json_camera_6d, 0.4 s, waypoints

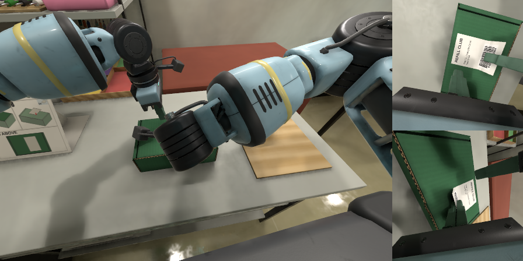R -42 12 424, -11 -1 99, -13 -99 -3, 0. L -106 -48 445, 13 62 77, 17 76 -63, 0. Base. Head -13 48. Camera 419, 0 -67 -75
{"right": {"position": [-0.042, 0.012, 0.424], "rotation": [-0.986, 0.129, -0.110, -0.126, -0.992, -0.027], "gripper": 0.000}, "left": {"position": [-0.106, -0.048, 0.445], "rotation": [0.977, -0.212, 0.006, 0.168, 0.756, -0.633], "gripper": 0.000}, "base": [0.000, 0.000, 0.000], "head": [-0.221, 0.842]}

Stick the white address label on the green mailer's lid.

{"right": {"position": [-0.043, 0.016, 0.421], "rotation": [-0.986, 0.129, -0.111, -0.127, -0.992, -0.024], "gripper": 0.000}, "left": {"position": [-0.084, -0.043, 0.454], "rotation": [0.977, -0.212, 0.005, 0.167, 0.756, -0.633], "gripper": 0.000}, "base": [0.000, 0.000, 0.000], "head": [-0.220, 0.842]}
